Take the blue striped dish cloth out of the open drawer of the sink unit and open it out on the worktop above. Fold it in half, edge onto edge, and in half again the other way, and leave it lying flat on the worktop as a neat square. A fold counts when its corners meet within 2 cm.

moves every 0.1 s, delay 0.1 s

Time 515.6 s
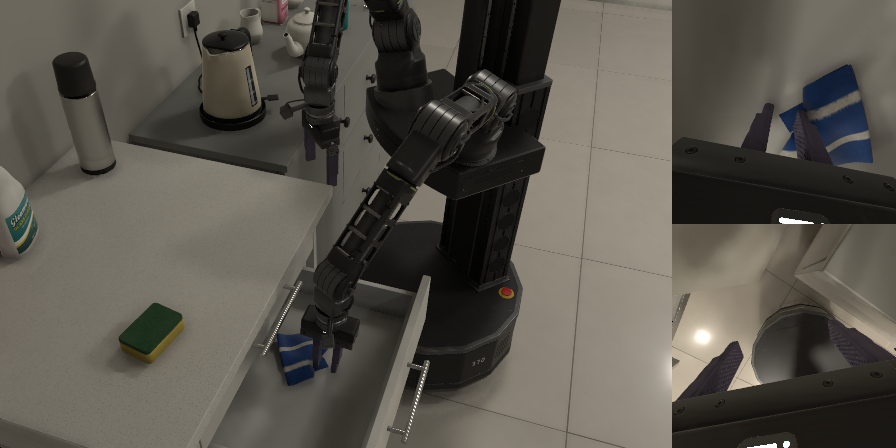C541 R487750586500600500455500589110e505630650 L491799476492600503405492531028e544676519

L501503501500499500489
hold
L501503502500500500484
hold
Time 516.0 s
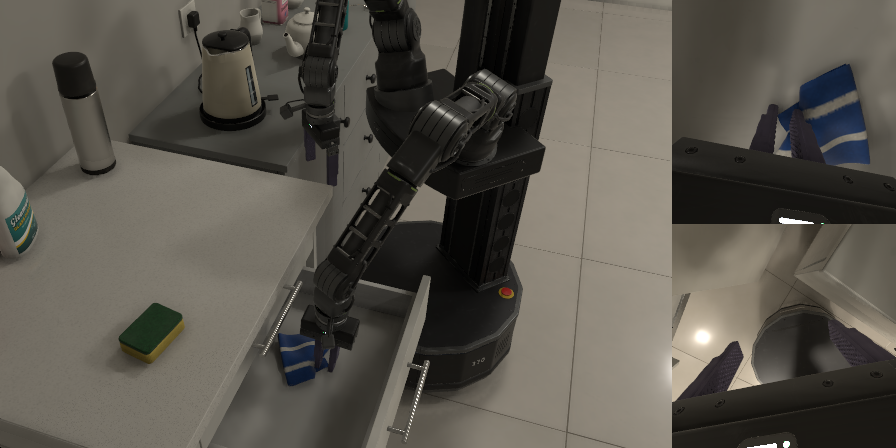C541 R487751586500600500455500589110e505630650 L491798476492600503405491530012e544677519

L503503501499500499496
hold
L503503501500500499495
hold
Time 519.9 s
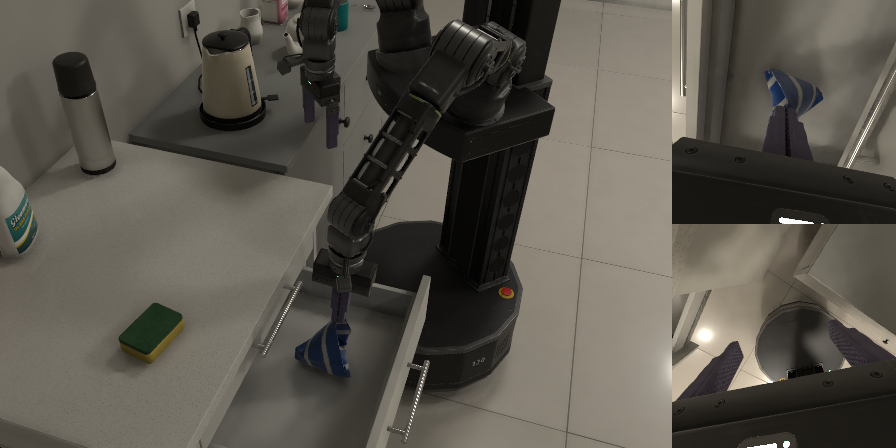C541 R487722586500600500455500589110e506602650 L498757474492600502405492530002e551636521

R501488502 L499462499498503501500
R501487501500500500478 L499457499498503501500
R501487501 L499455498498503502500
R501487501500500500480 L499454498498504502500
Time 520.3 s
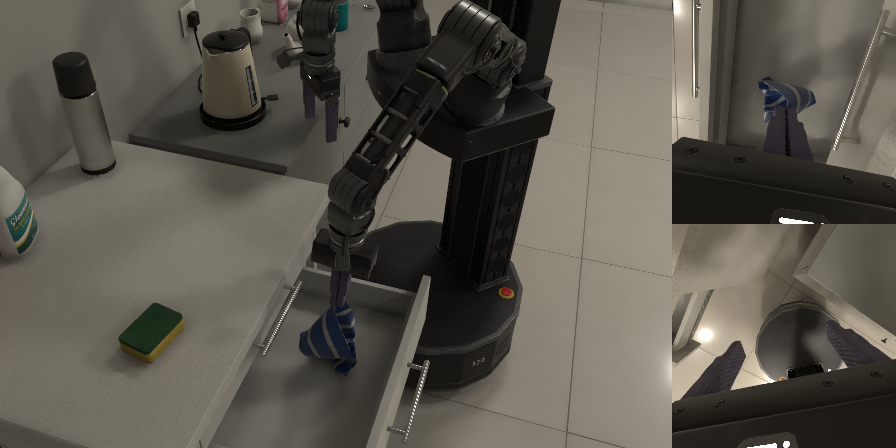C541 R487718586500600500455500589095e507601653 L497740473490600499407491535002e555626525

R500486501 L499454499498504501500
R500487502500500500489 L499454498497504501500
R500487501 L499455498497504501500
R501486499499499500490 L498455498498504502500
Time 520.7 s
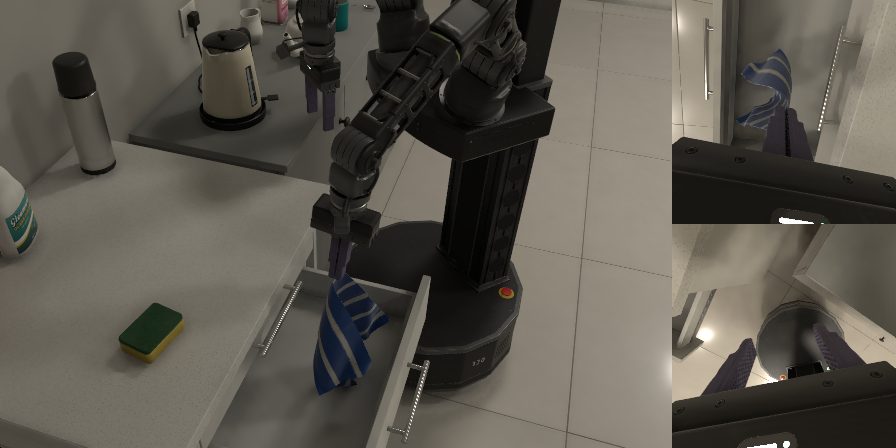C541 R487712586500600500455500589070e508599655 L497720471488599496409491541002e560618530

R501487495498498501500 L497455498497504502500
R500488490497496503494 L495454499496504502500
R500487481495493504500 L493455500496505503500
R501487473494491505500 L492456500496506504500
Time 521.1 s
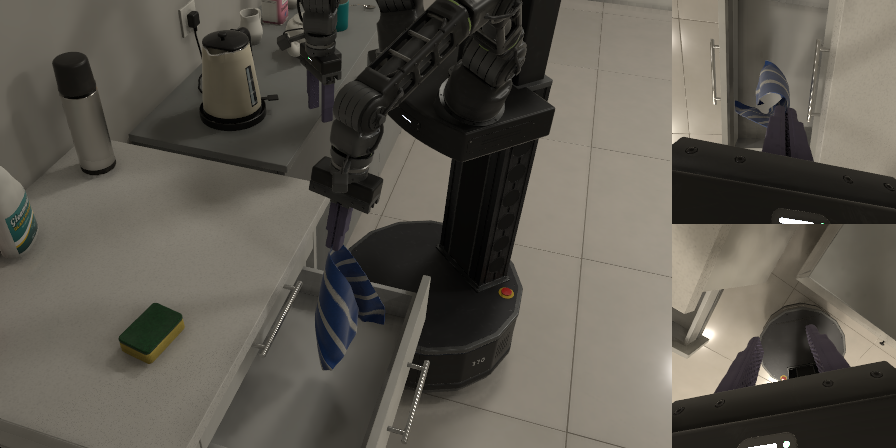C541 R487706582497600497450502587056e509599656 L495701470484598492412490547002e564612535

R502489467492489507500 L490460500496506505500
R502491463491487508500 L489465501496505505500
R502492462490486508500 L489471502495505505500
R502492462490486508500 L489475502495504505500
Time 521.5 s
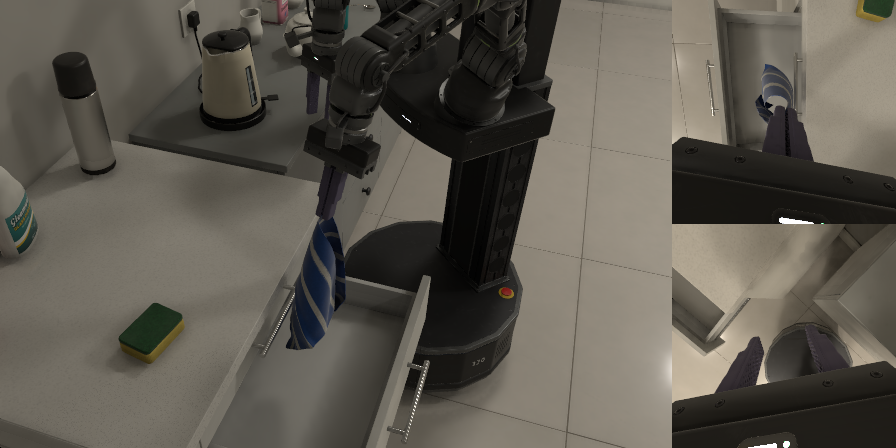C541 R488702566489598484435505576056e511599652 L490684470476596487417487555002e567609538

R502493463490487508500 L489477502496504505500
R502494462490487508500 L490478502496505505500
R502493462490486508500 L490478502496504505500
R503493462489486508500 L490477502496504505500
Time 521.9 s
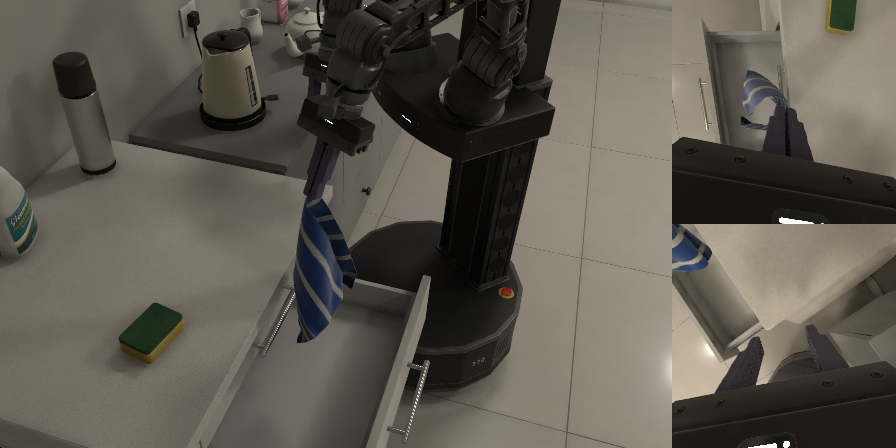C541 R489700551484594469422507562056e511600648 L486676470469594483421485560002e568607540

R503493462489486508500 L489477502496504504500
R503493462490486508500 L489478502496504504500
R503492462490487508500 L489478503496505505500
R503492463490487508500 L490478503496505505500
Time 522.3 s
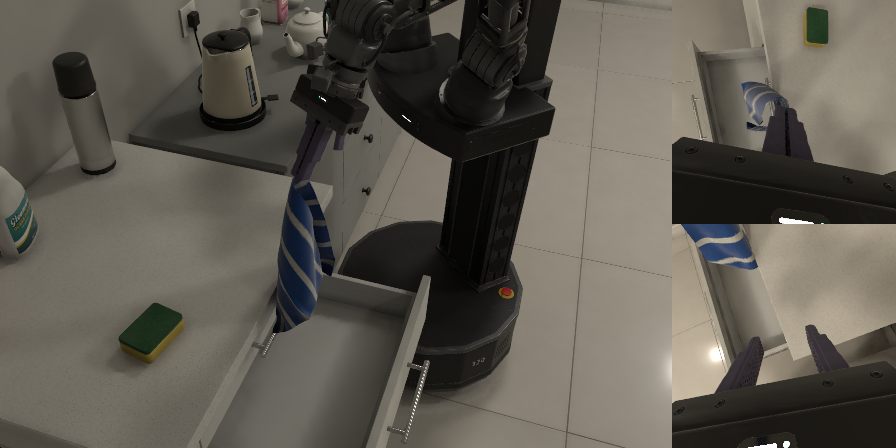C541 R490697531482585450409504541056e511603641 L481666470461590479427484566002e570606542

R503493469491489506500 L492481502497503504500
R502495478493492504500 L493485502497502503500
R501497489496495503500 L496492502498502502500
L500497502
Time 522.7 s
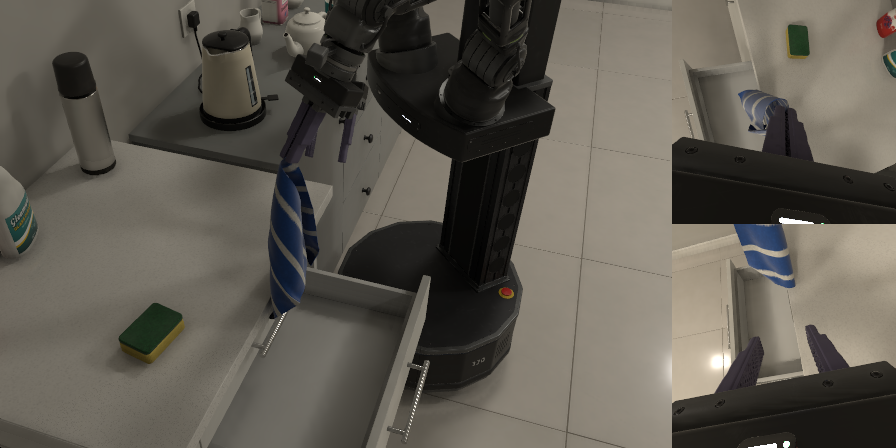C541 R491695519483577439404500526056e510606637 L477658470456587477431483571002e570605543

hold
hold
R500499501
hold
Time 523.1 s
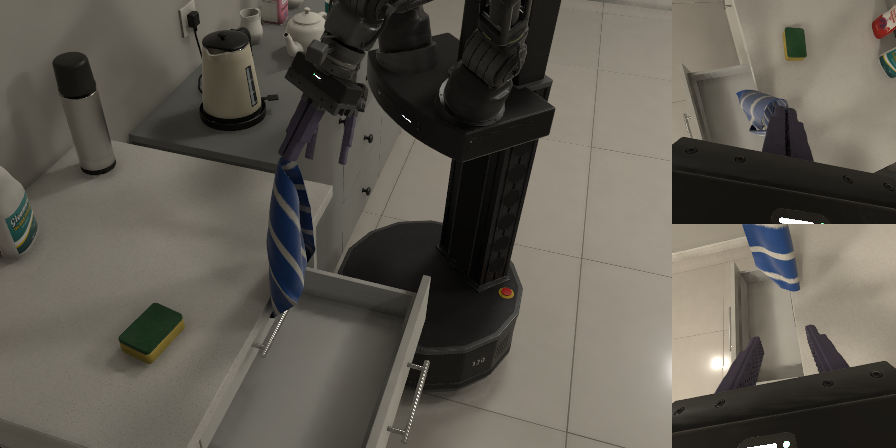C541 R491694518483577438403500526056e510606637 L477658470455586477431483571002e571605543

hold
hold
hold
hold
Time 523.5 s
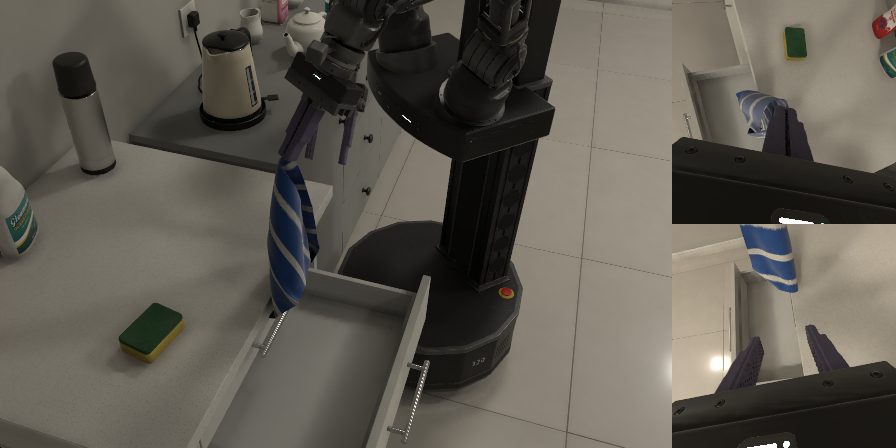C541 R491695518483577438403500526056e510606637 L477658470455586477431483571002e571605543

hold
hold
hold
R495505495499498500504
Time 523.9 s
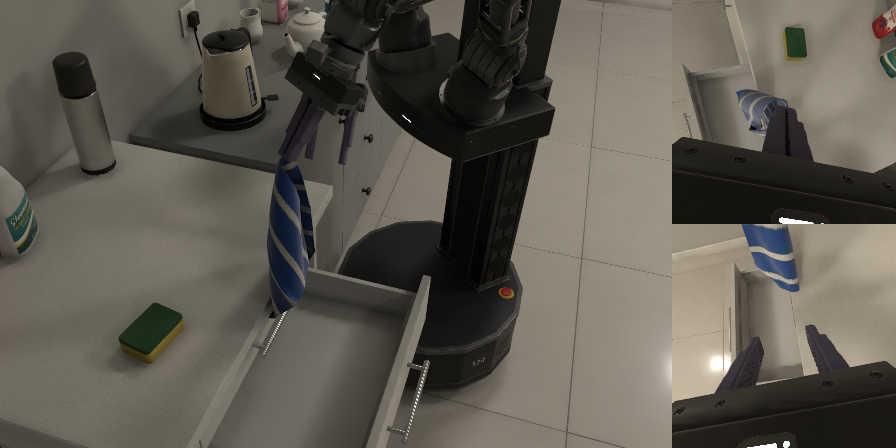C541 R491695518483577438403500526056e510606637 L477658470455586477431483571002e571605543

R489511488497494500500
R483518482496491500500
R479522477494489500503
R477525475493487500500
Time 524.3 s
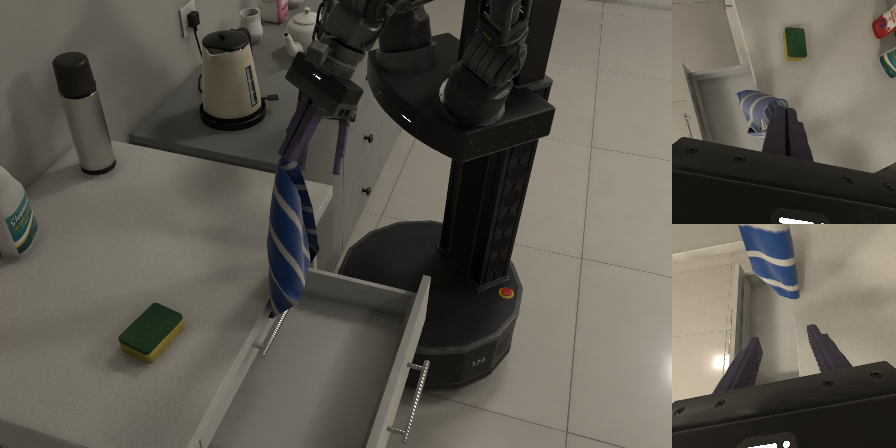C541 R486701512490574433401501516060e498615632 L477658470455586477431483571002e571605543

R476525474493486500500
R476523475493487501500
R478521477494489501500
R483516483495491500500
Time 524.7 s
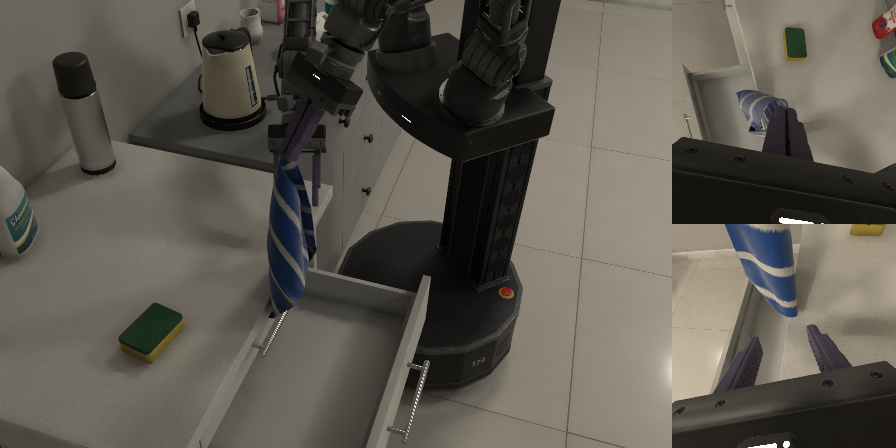C541 R476712500503568426400500496059e480639628 L477658470455586477431483571002e571605543

R488512489496494500500
R494505495497497500500
R499501499498499500504
R500499501
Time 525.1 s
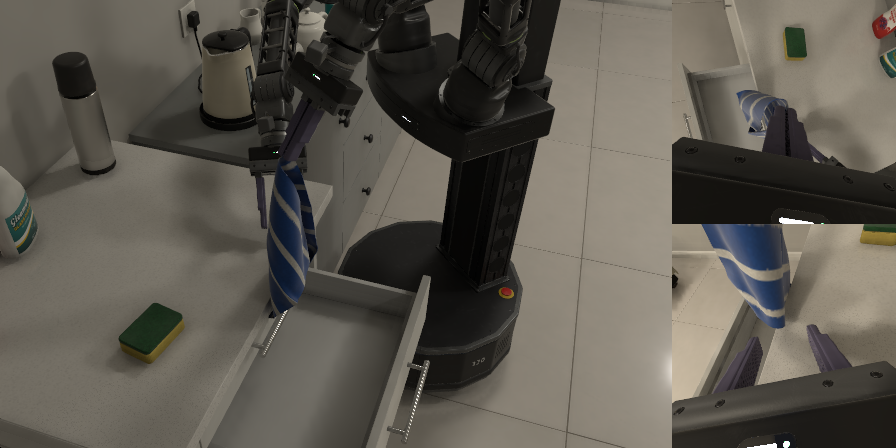C541 R471716495509564424401500488059e476649628 L477658470455586477431483571002e571605543

R500499501500500500500
hold
R501498501500500500497
hold
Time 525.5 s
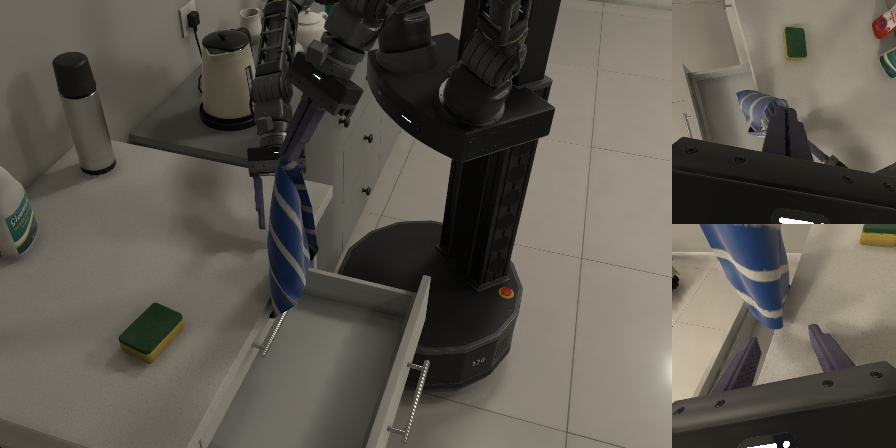C541 R471716495509564424401501488063e476649628 L477658470455586477431483571002e571605543

R501499502
hold
hold
hold
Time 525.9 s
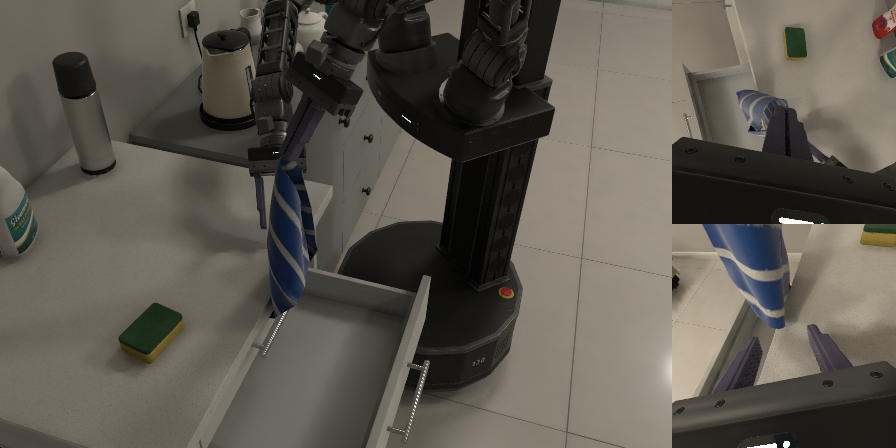C541 R471716495509564424401500488060e476649628 L477658470455586477431483571002e571605543

hold
R501498502
hold
R501498502
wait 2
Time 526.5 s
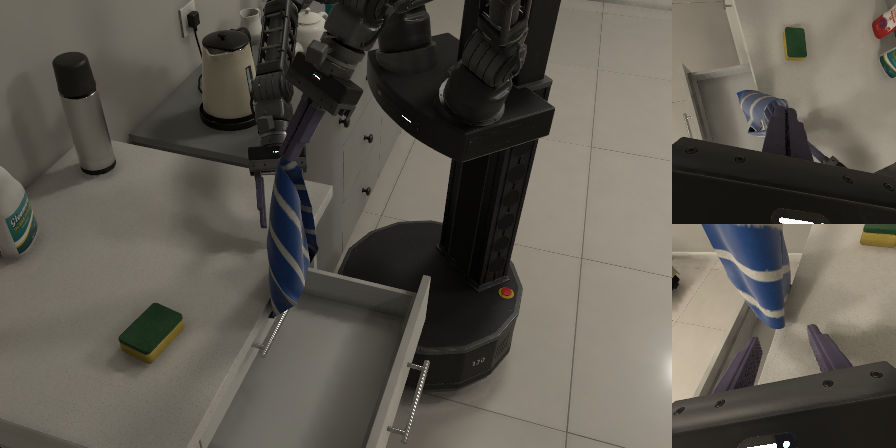C541 R471716495509564424401500488060e476649628 L477658470455586477431483571002e571605543

R503500494500498500500
R505502486500495500500
R507503482500494500500
R506503482499494500500
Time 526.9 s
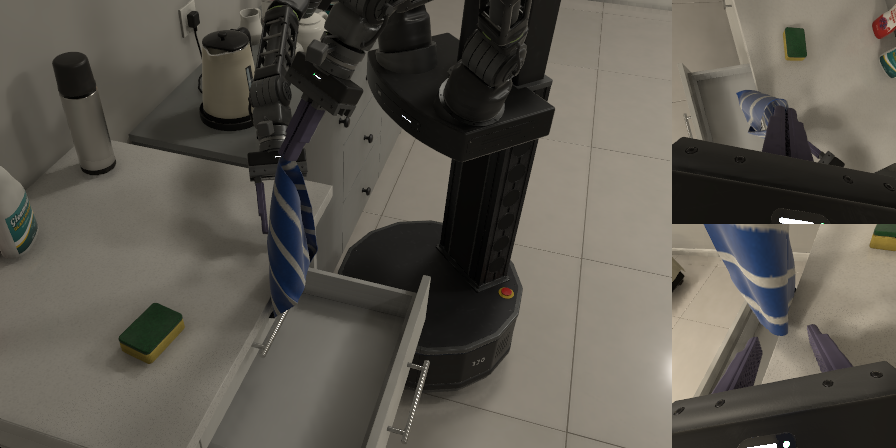C541 R473717490514565425402501482060e478656623 L477658470455586477431483571002e571605543

R506502483499495501500
R505502486499496501488
R503500493500497500500
R501500499500498500477
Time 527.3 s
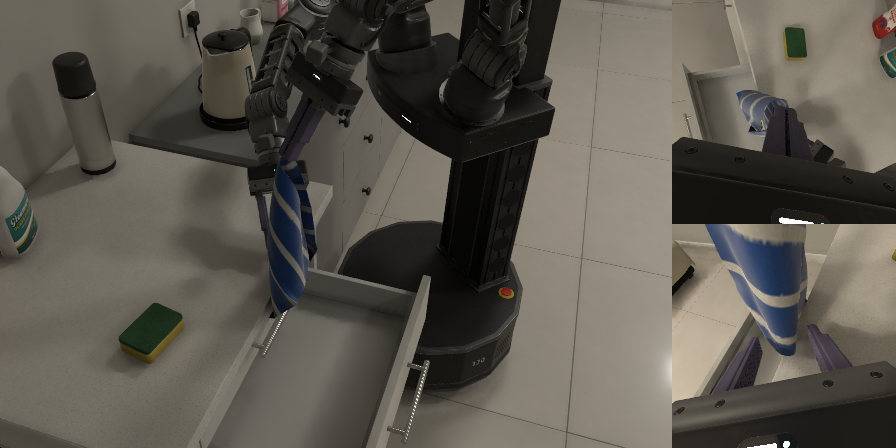C541 R475718483519565426403500476056e483663615 L477658470455586477431483571002e571605543

R501499501499500500500
R501498502499501500477
R500498502
R501499502500499500483
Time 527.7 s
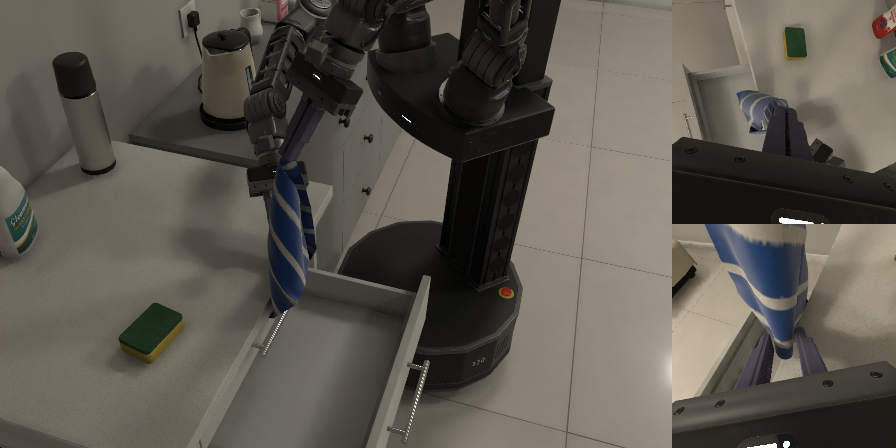C541 R475718483519564425403500476025e483663616 L477658470455586477431483571002e571605543

R501499502500500500500
R501499501500501500492
R500499501500500500494
R501499502500499500500
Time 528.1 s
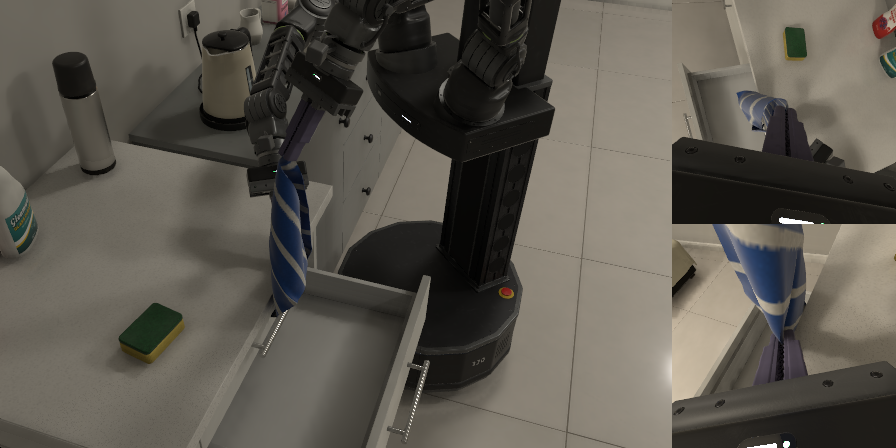C541 R475718483519564426403500476003e483663616 L477658470455586477431483571002e571605543

R501498502500499500495
R501497502500500500500
R506495507502504500500
R511493514505508501500
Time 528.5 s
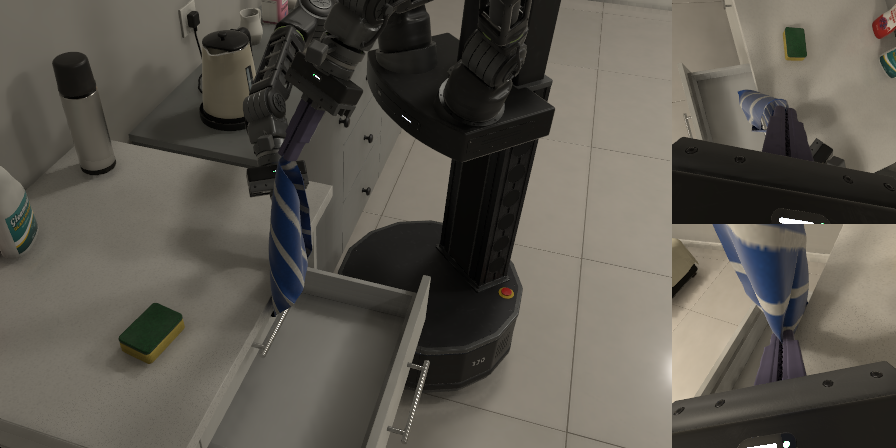C541 R475718484519565426403500476002e483663616 L477658470455586477431483571002e571605543

R515491521508511501500
R518489525510512501500
R517486528511513501500 L501500502
R517484529511514500500 L501501502500499500500
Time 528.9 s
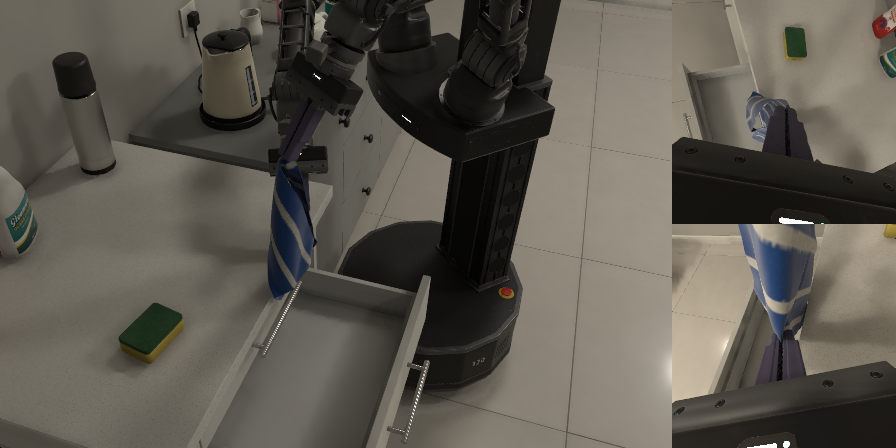C541 R483713494504574433400501495003e487639621 L477659470455586477431483571002e571605543

R515480529512513499500 L501502501
R514477529513512499500e521472504 L500503501
R514475530514512498500 L501505501501499500500
R514473531514511498500 L502506502
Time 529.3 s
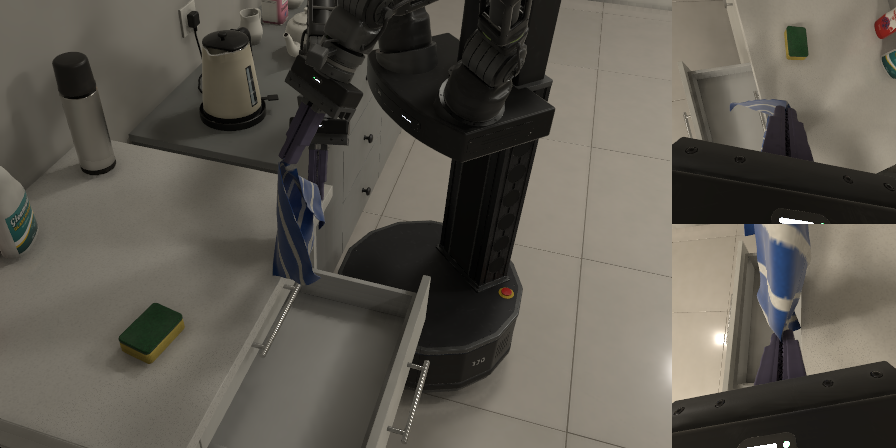C541 R489704507494585448401501514003e496624624 L477660470456587477430483569002e571605543

R514471530514510498500 L502507502500499501500
R512472529514509497500 L501507502500499501500
R510476525512508497500 L501505501501499500500
R508482518509506498500 L501504501
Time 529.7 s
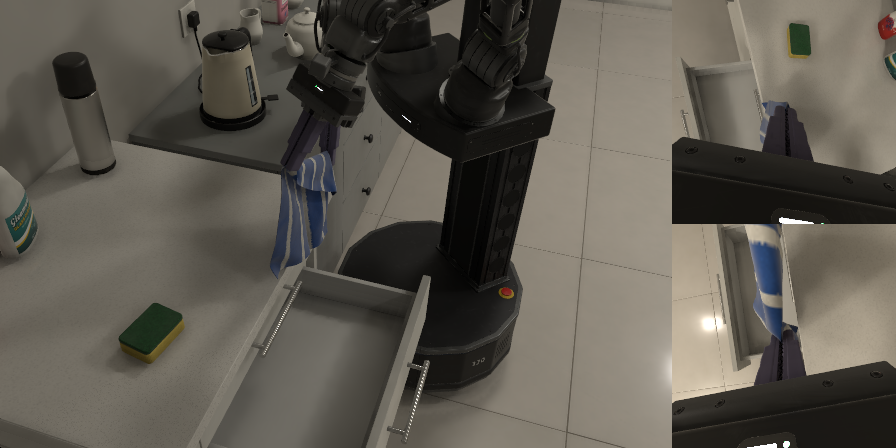C541 R493693519490593466404501528003e502617626 L478664470456587477429481568002e571605543

R505491510505503499500
hold
R501499502
hold
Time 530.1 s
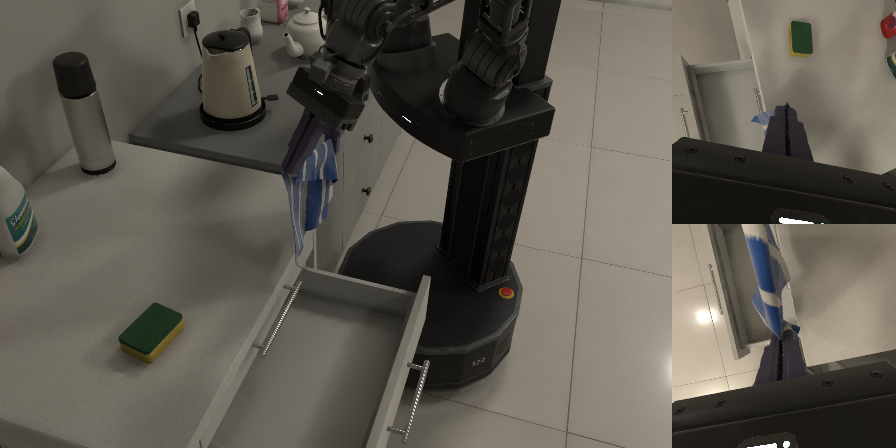C541 R494691521490595470405500531003e503617626 L478665470456587478429481568002e571605542

hold
hold
hold
L500499503
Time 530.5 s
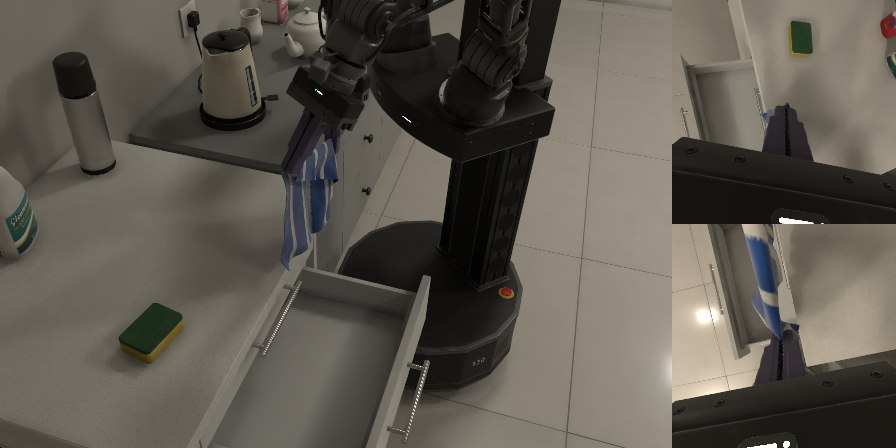C541 R494691521490595470405500531003e503617626 L478664470456587478429481568002e571605542

hold
hold
hold
hold
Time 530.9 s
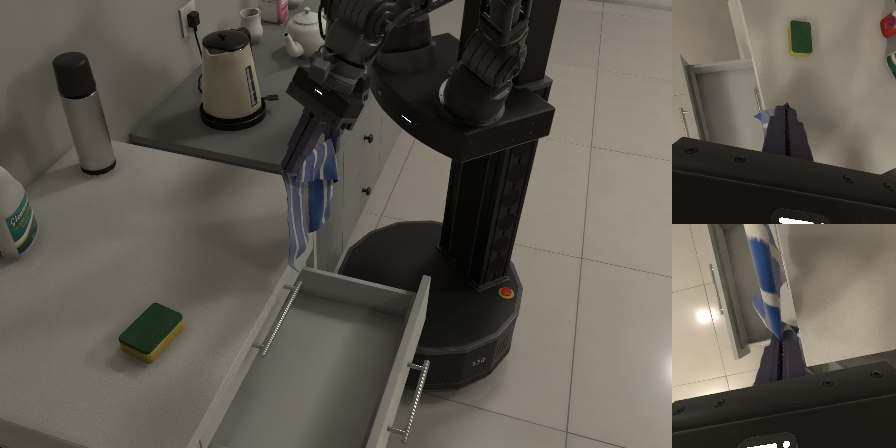C541 R494691521490595470405500531003e503617626 L478665471456587478429481568002e571605543

hold
hold
hold
hold
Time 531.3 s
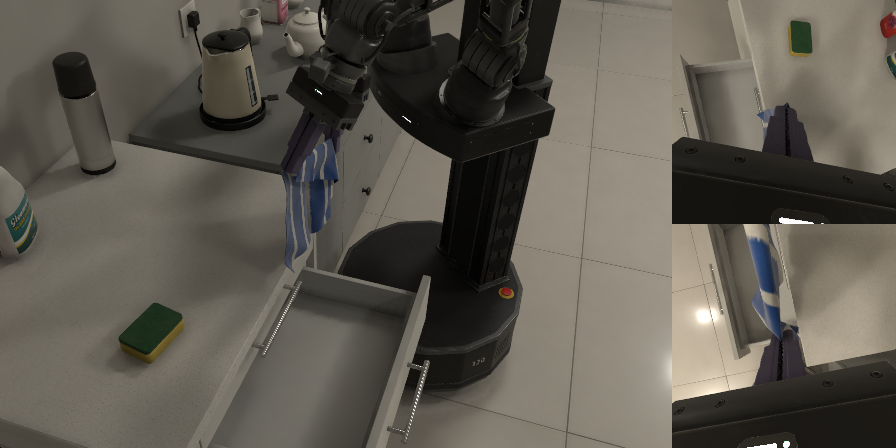C541 R494691521490595470405500531003e503617626 L478665471456587478429481568002e571605543

hold
hold
hold
hold
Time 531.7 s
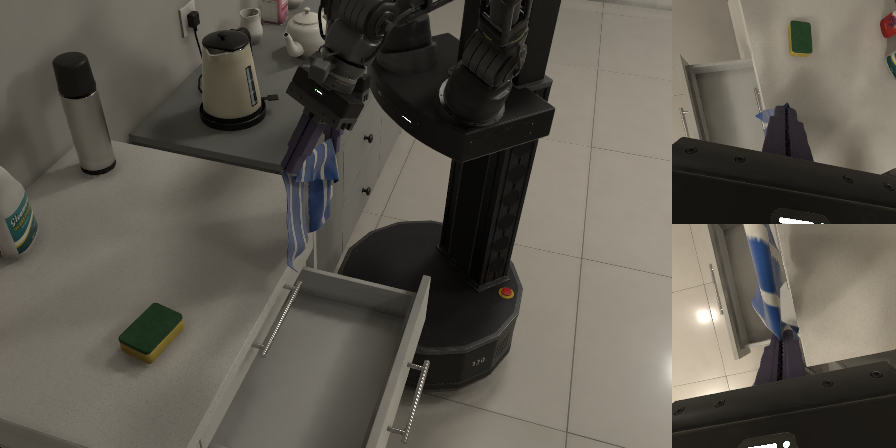C541 R494691521490595470405500531003e503617626 L478665471456587478429481568002e571605543

hold
hold
hold
hold
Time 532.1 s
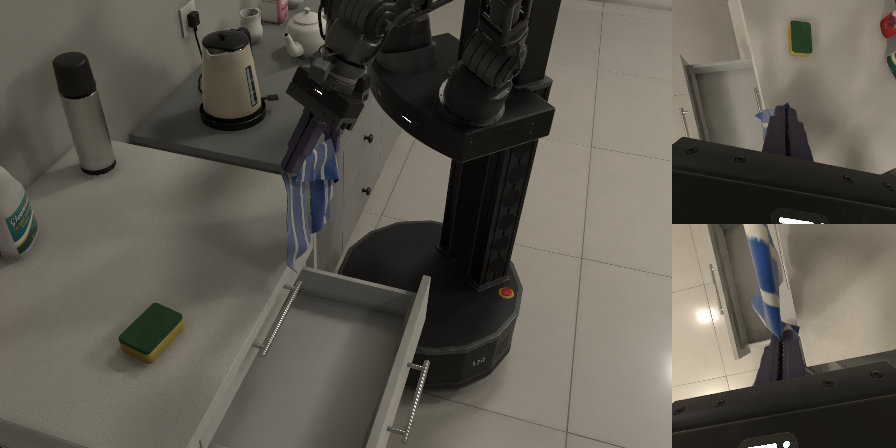C541 R494691521490595470405500531003e503617626 L478665471456587478429481568002e571605543

hold
hold
hold
hold
R499510503 L498510503
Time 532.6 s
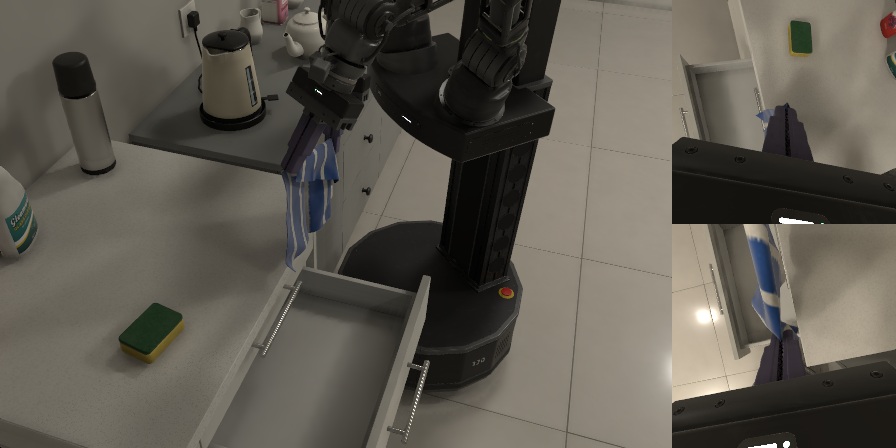C541 R494691521490595470405500531003e503617626 L478665471456587478429481568002e571605543

R496523504 L494522504
R491531505 L487531506499500501500
R489533507500501500500 L480536509498501501500
R486530509 L474534513497502501500
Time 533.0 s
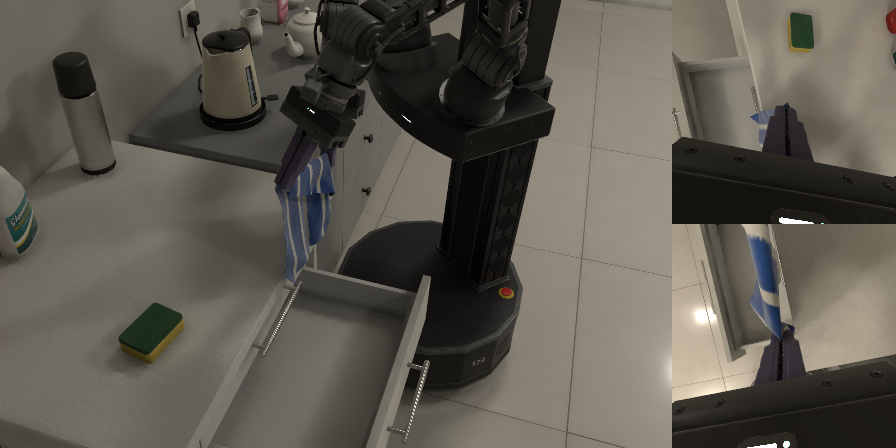C541 R491703522490595471405500531003e501619625 L472678473455586477430482569002e568607541

R484524509 L469530514497503501500
R484519509500500500500 L465526515497503501500
R483517510 L464525515497503501500
R481515510500501500500 L464524516497503501500
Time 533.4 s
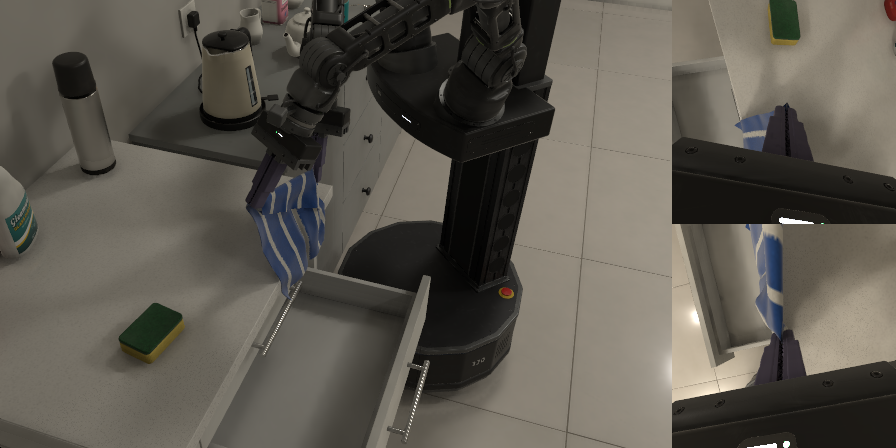C541 R483713526490595471405500531003e496621626 L457691478454585476433484572002e558611539

R480513510501502500500 L463524516496503502500e474515495
R479511511501502500500 L463524516496503502500
R477510511501503500500 L464525516497503501500
R475508512501504499500 L464524516497503501500
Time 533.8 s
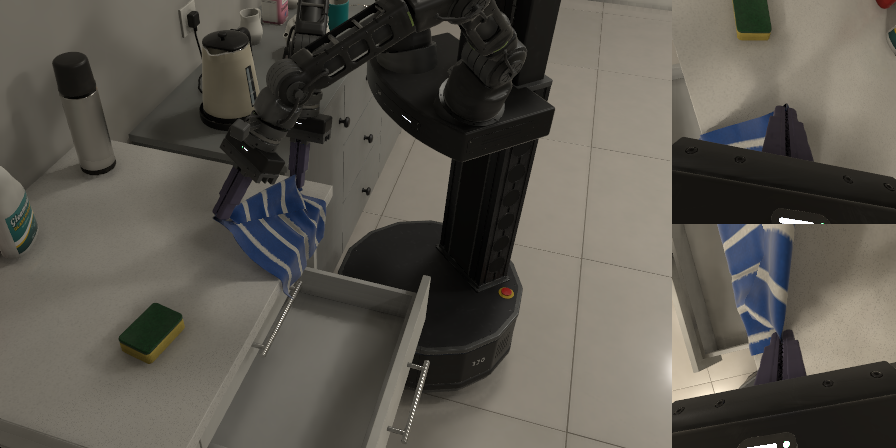C541 R473719530490596472406500535003e492624627 L440702485452584474436487576002e546618537

R474506512501505499500 L463524516497503501500
R474505512502505499500 L464525515497503501500
R474505512502505500500 L464525515497502501500
R474505512502506500500 L464524515496502501500
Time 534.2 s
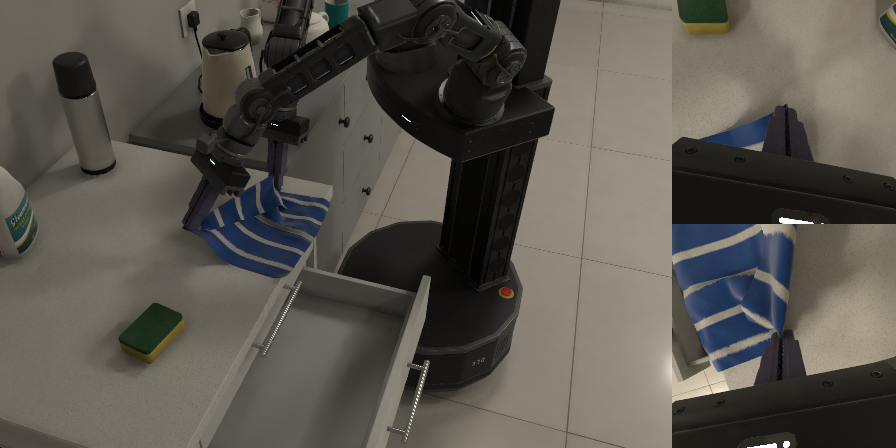C541 R461722534489596476409500541003e488627628 L424714491450582473439489579002e532629540

R475504512502505499500 L466523515497502501500
R480503510501504499500 L473518512498502501500
R486502507501503500500 L481513509498502501500
R494500504 L491506505
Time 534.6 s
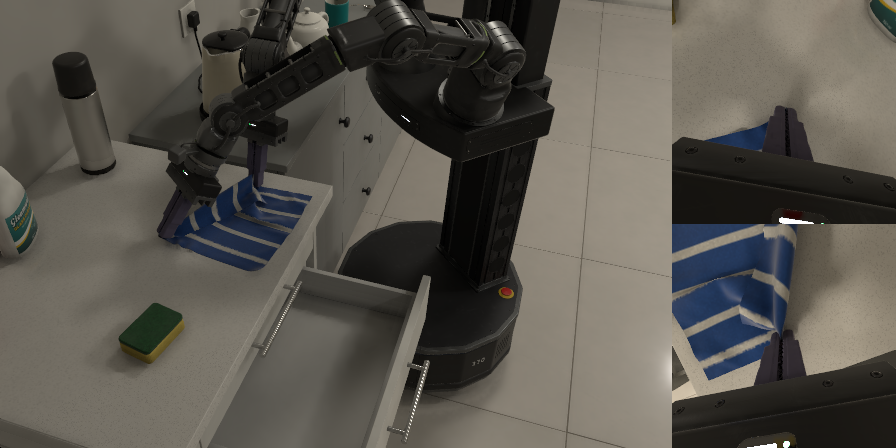C541 R452723538489597479412500547003e486630629 L411723496449581472442491581002e522640543

hold
hold
hold
R500499501
hold
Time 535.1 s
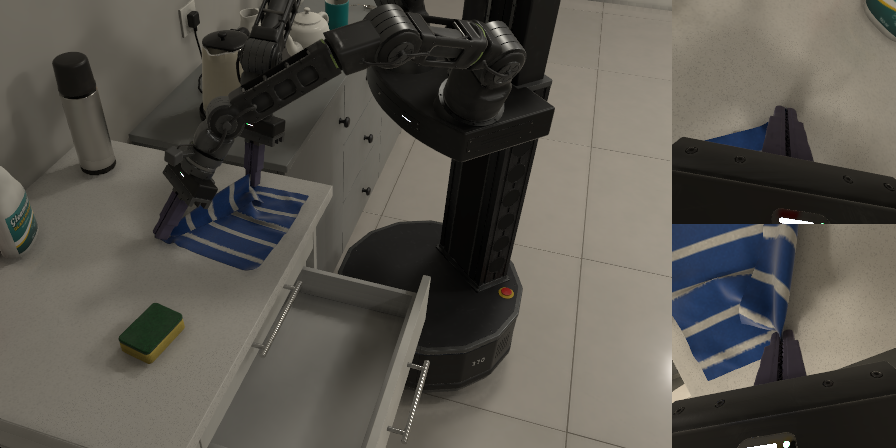C541 R452724538488597479412500547003e486630629 L410723496448581472442492581002e521641543

hold
L501499500
hold
hold
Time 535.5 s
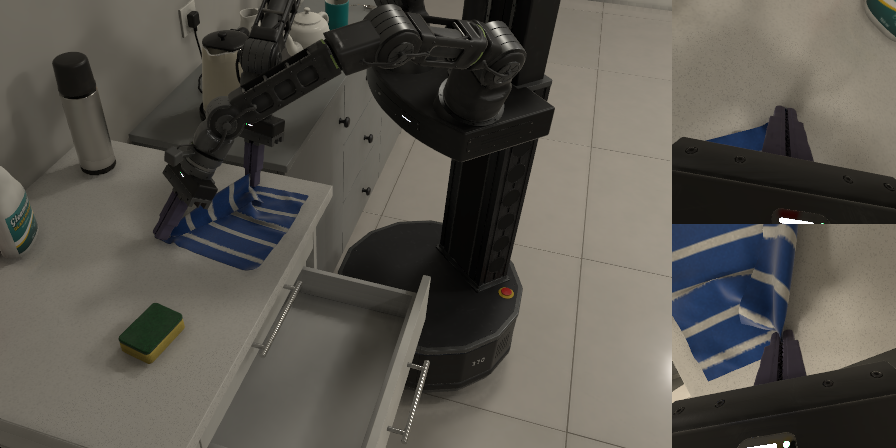C541 R452724538488597479412500547003e486630629 L410723496449581472442492581002e521641543

L500499501
hold
R501499502500500500514 L501499501500500500514
R501498502500500500506 L501498501500500500507
R501498501500501500512e497503502 L500498501499500500512
R501498501 L500497501
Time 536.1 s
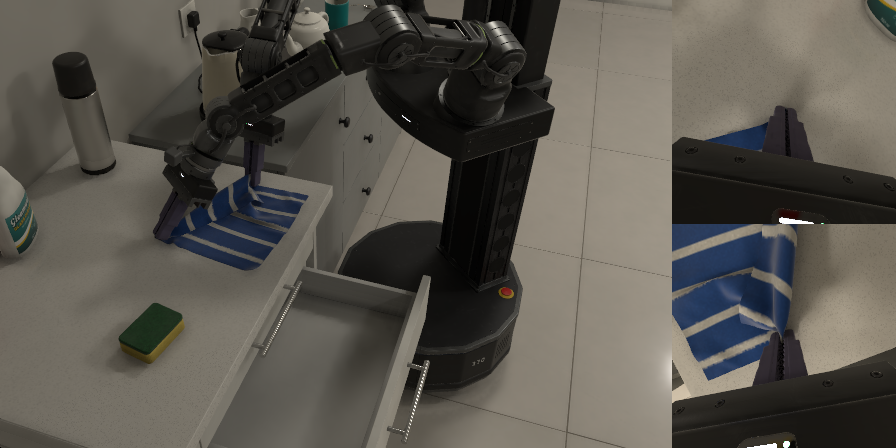C541 R452723538489597479412500547013e485630629 L410723495449581471442492581006e521641543

R500498501500500500508 L501498501500500500515
R501497501 L501497501
R501497501500500500507 L501497501500500501518
hold
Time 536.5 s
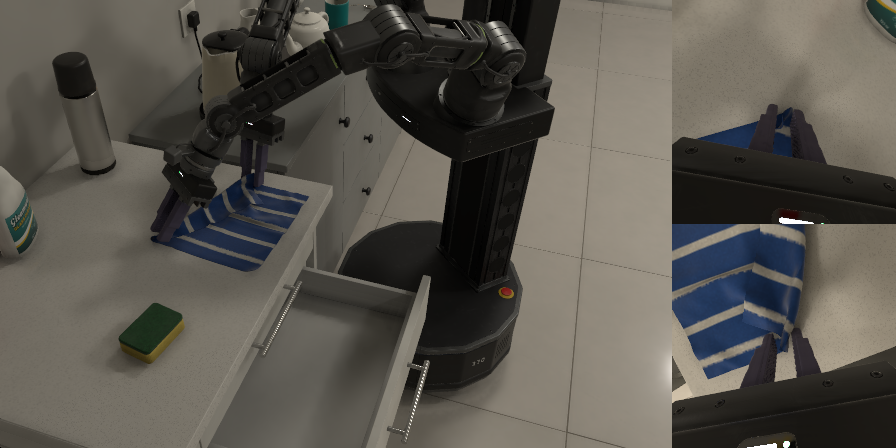C541 R452723538489597479412500547028e485630629 L410722495448581471442491581028e521641543

R501494501 L503494502
R502486502500499500500 L506486502500500499500
R505482502500497500500 L511482500500501498500
R509486502502494500500 L515484497500502497500
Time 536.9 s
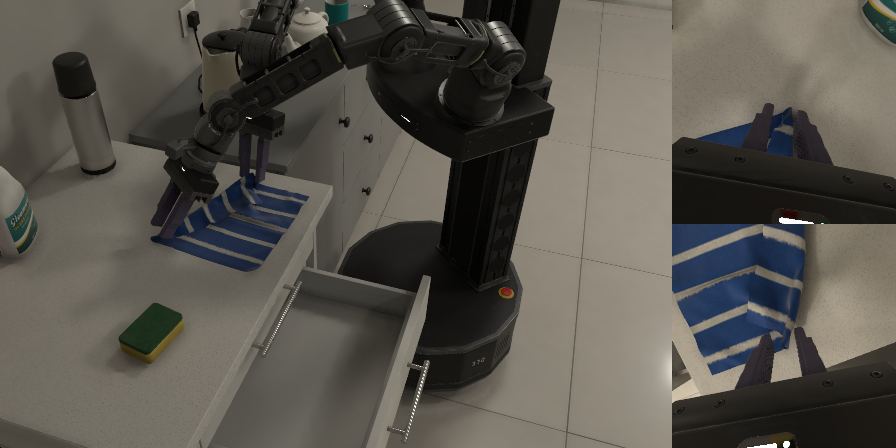C541 R453718539489597479411500546028e486628630 L413718496449581472442492581028e524637543

R513489501503490500500 L520488493501502495500
R516490499504487500500 L524489489501503494500
R518491499505485500500 L527490487501504493500
R520493498505484499500 L529491487502504492500
